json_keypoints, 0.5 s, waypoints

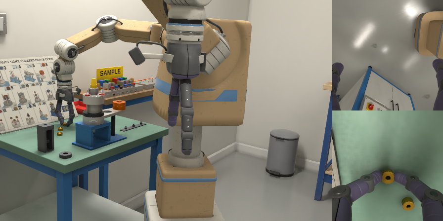R 452 -362 15, 0 0 -100, -73 68 0, 14, tips 0 -15 146, 0 16 146. L 146 616 285, 0 0 -100, 0 -100 0, 126, tips 0 75 146, 0 -74 147. Base. Camera 257 1225 473, -14 -96 -24, -99 13 5
{"right": {"points": [452.3, -362.1, 135.4, 465.0, -373.6, 15.4, 439.9, -350.3, 15.4], "thumb": [0.0, -15.1, 145.6], "index": [0.0, 15.8, 146.2]}, "left": {"points": [146.1, 616.4, 405.4, 145.9, 543.1, 285.5, 145.9, 689.2, 285.2], "thumb": [0.0, 74.6, 146.0], "index": [0.0, -74.1, 146.5]}, "base": [0.0, 0.0, 0.000]}

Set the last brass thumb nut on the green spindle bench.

{"right": {"points": [452.5, -361.6, 135.1, 491.3, -397.4, 15.1, 413.9, -325.4, 15.2], "thumb": [0.0, -59.3, 143.1], "index": [0.0, 58.8, 143.6]}, "left": {"points": [146.2, 616.4, 405.5, 145.9, 543.1, 285.6, 145.9, 689.2, 285.3]}, "base": [-0.1, -0.1, 0.000]}
